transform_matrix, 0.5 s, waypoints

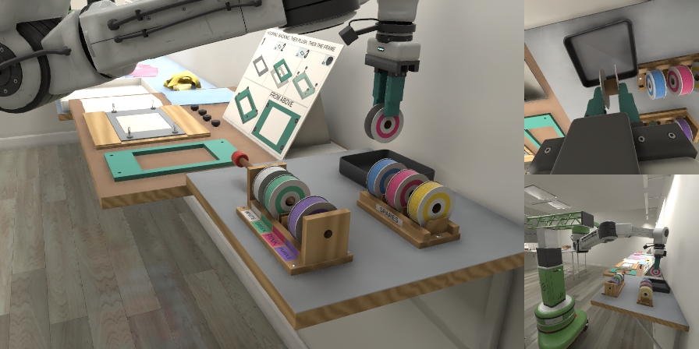R 921 57 154, -1 0 -100, 5 -100 0, 24. Camera 381 -721 383, 33 87 -37, 94 -35 1
matrix: 0.999 0.046 -0.013 0.921 0.046 -0.999 0.002 0.057 -0.013 -0.002 -1.000 0.154; gripper: 0.024

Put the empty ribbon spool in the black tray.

matrix: 0.999 0.046 -0.003 0.948 0.046 -0.999 0.000 0.073 -0.003 -0.001 -1.000 0.141; gripper: 0.013
